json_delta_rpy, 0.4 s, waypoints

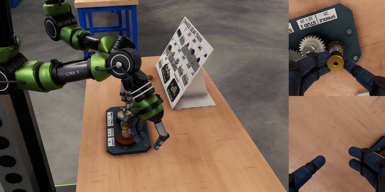R 391 -340 160, 0 0 -100, -72 69 0, 38, tips 0 -28 145, 12 27 146, -12 27 147. L 356 3 95, -3 0 -100, 35 94 -1, 18, tips 0 18 145, 12 -19 146, -12 -16 146. Base. Camera 327 -951 698, 8 84 -53, 99 -10 -2

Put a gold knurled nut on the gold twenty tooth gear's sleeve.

{"right": {"position": {"x": -0.1, "y": 0.2, "z": 0.1}, "thumb": {"thumb_x": 0.0, "thumb_y": -0.3, "thumb_z": 0.0}, "index": {"index_x": 0.0, "index_y": 0.0, "index_z": -0.1}, "middle": {"middle_x": 0.0, "middle_y": 0.3, "middle_z": 0.0}}, "left": {"position": {"x": -0.2, "y": 0.4, "z": -2.9}, "rotation": {"roll": 0.2, "pitch": -0.6, "yaw": 0.0}, "grip": 0.03, "thumb": {"thumb_x": 0.0, "thumb_y": -11.5, "thumb_z": -3.8}, "index": {"index_x": 0.0, "index_y": 10.5, "index_z": -3.6}, "middle": {"middle_x": 0.0, "middle_y": 8.6, "middle_z": -2.7}}}
